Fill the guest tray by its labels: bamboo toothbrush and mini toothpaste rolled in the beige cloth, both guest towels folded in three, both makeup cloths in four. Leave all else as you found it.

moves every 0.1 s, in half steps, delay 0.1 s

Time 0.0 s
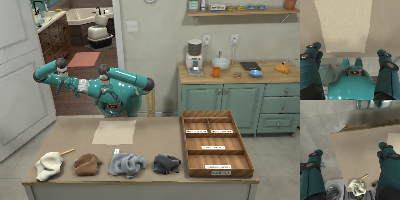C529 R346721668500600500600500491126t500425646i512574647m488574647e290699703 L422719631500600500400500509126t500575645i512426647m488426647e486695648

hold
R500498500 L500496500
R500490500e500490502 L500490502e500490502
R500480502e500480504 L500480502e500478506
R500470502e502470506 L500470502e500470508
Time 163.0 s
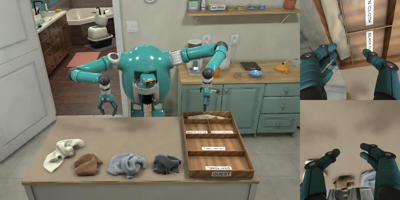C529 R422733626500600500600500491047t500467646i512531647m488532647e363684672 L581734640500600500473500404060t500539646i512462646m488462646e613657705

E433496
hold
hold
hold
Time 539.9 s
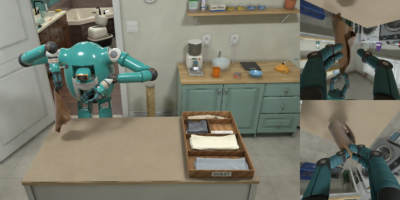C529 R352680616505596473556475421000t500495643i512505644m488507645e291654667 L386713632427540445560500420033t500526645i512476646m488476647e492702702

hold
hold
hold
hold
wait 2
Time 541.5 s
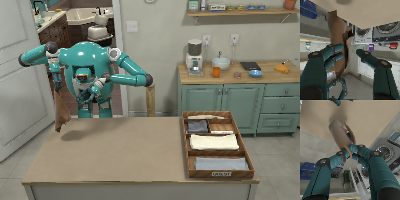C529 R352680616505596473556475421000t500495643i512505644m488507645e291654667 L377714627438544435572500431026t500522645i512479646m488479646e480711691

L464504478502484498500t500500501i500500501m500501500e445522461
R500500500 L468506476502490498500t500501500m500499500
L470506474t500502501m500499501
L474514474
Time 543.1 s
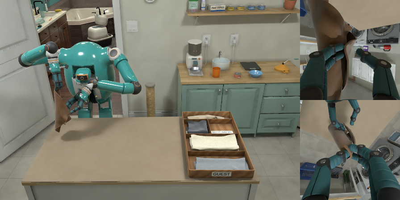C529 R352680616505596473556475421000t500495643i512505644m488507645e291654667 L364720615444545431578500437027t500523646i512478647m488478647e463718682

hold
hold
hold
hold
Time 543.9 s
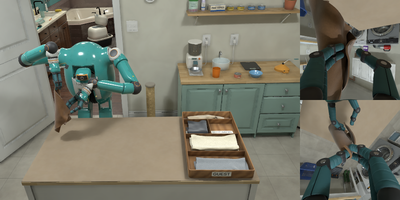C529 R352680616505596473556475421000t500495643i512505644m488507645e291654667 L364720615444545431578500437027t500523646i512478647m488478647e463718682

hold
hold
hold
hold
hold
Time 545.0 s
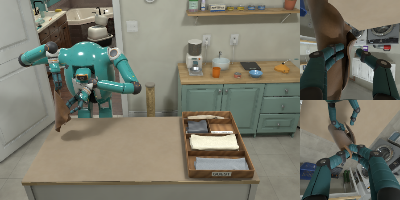C529 R352680616505596473556475421000t500495643i512505644m488507645e291654667 L364720615444545431578500437027t500523646i512479647m488479647e463718682

Lt500494498i500505498m500505498
Lt500496500i500505500m500504500
hold
Lt500498501m500503501
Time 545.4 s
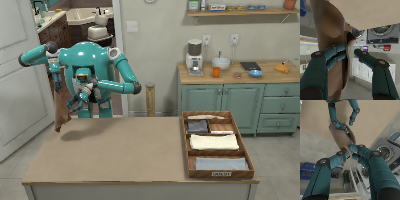C529 R352680616505596473556475421000t500495643i512505644m488507645e291654667 L364720615444545431578500437016t500517645i512485646m488484646e463718682

Lt500496499i500503499m500503499
Lt500500501i500501500m500501500
Lt500497499i500503499m500502499
Lt500501501i500499501m500499501
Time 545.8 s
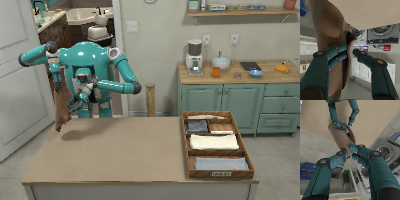C529 R352680616505596473556475421000t500495643i512505644m488507645e291654667 L364720615444545431578500437012t500515645i512487646m488486646e463718682

Lt500496501i500503501m500503501
Lt500497501m500503501
Lt500497499i500502499m500502499
Lt500499500i500502500m500503500
hold
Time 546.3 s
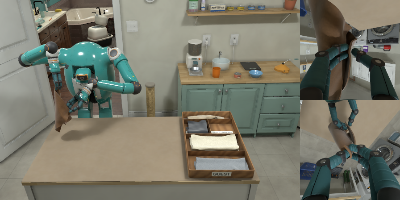C529 R352680616505596473556475421000t500495643i512505644m488507645e291654667 L364720615444545431578500437006t500512646i512489647m488488647e463718682

Lt500496500i500504500m500504500
Lt500495500i500505500m500505500
Lt500494500i500506500m500505500
Lt500495500i500505500m500505500
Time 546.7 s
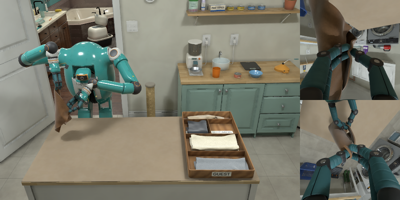C529 R352680616505596473556475421000t500495643i512505644m488507645e291654667 L364720615444545431578500437000t500509646i512492647m488492647e463718682

Lt500494499i500507499m500506499
Lt500497499i500507499m500507499
Lt500495498i500505498m500504499
Lt500485493i500512494m500511495
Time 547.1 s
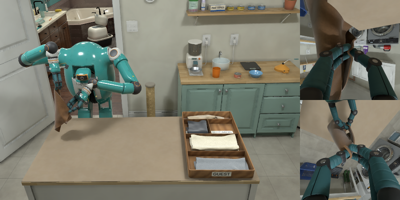C529 R352680616505596473556475421000t500495643i512505644m488507645e291654667 L364720615444545431578500437000t500509647i512495648m488494648e463718682

Lt500476487i500518490m500517491
Lt500472483i500521488m500521488
Lm500520489
hold
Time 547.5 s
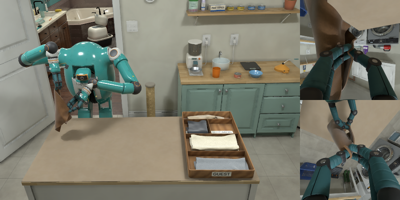C529 R352680616505596473556475421000t500495643i512505644m488507645e291654667 L364720615444545431578500437000t500506646i512496647m488496647e463718682

Lt500474484
hold
R498500500500496502500
R498502502500488504500 L502498502502502498500
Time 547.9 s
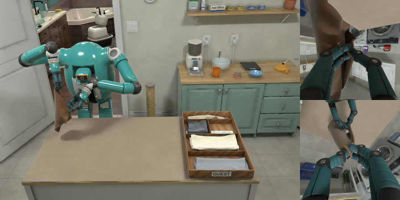C529 R352680616505596473556475421000t500495643i512505644m488507645e291654667 L364720615444545431578500437000t500506646i512496647m488496647e463718682

R496502502498482506500 L506496502502506498500
R494504502498480506500 L508496502502506498500e516480500
R494504502500476506500 L510496502502506498500
R494504504500472508500 L510496504502508498500
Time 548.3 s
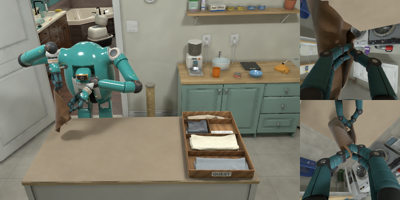C529 R351681616505596473568477430000t500495643i512505644m488507645e290655667 L365719615442547433575500434000t500506646i512496647m488496647e465715682

R492506504498472508500 L510498504504510496500
R492506504498470510500 L510494502504510496500
R492506504498466510500 L510494502504510496500
R492506504498466510500 L512494504504510496500
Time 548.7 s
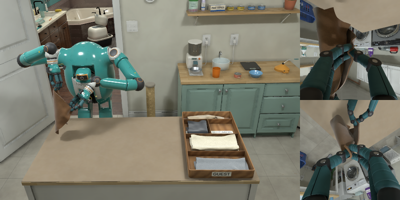C529 R349683617504596473585483451000t500495643i512505644m488507645e287656667 L368718616438551440570499428000t500506646i512496647m488496647e469709682

R490506504498466510500 L512494504504512496500
R490506504500466510500e488496504 L510494504504512496500
R490508504500464510500 L508494504504512496500
R490506504498464512500 L506494504504512496500
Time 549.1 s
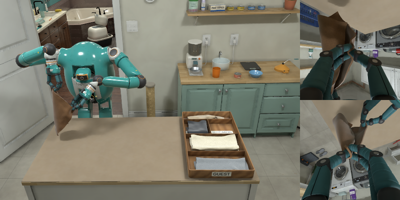C529 R348684618504596473595488472000t500495643i512505644m488507645e285656668 L370717617435554446564499423000t500506646i512496647m488496647e472706682

R490506504498466510500 L506492504504512496500e510474498
R490506504498468510500 L504492504504512496500e508474496
R488506504498468510500 L502492504504510494500e502478494
R486508504500468510500 L500492504506510492500e498478490
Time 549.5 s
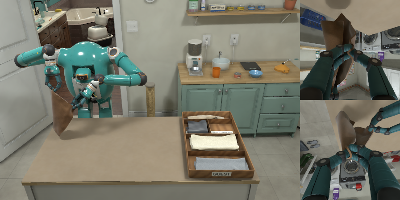C529 R345686619503596473600497501000t500495643i512505644m488506645e282657669 L371716618433558454556500417000t500506646i512496647m488496647e474699681

R486506506500468510500 L500488504506508490500
R486508506500466510500 L500488504506508488500
R486508506498466510500 L500488504506508488500
R484510506498466510500 L500488506506508488500
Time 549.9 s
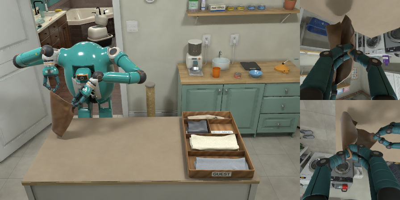C529 R342687620503596473596505526000t500495643i512505644m488506645e279658670 L371713620435566461551499414000t500506646i512496647m488496647e472694678

R482508506500466510500 L498486504508508486500
R482508506500466510500 L498484504508510486500
R480510506500468512500 L500484504508510486500
R480510506500468512500 L502486504508510486500
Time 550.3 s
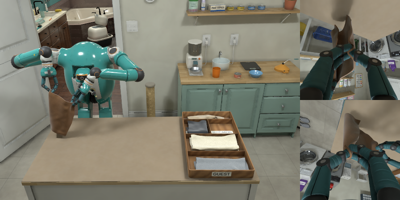C529 R338689622502596473586512550000t500495643i512505644m488506645e275659671 L371710621440574469545499410000t500506646i512496647m488496647e468688674

R480510508498466510500 L500486504508510486500
R480510508498466510500 L498486504508510484500
R480510506500468510500 L498484504508510482500
R480510506500470510500 L500484504508510484500
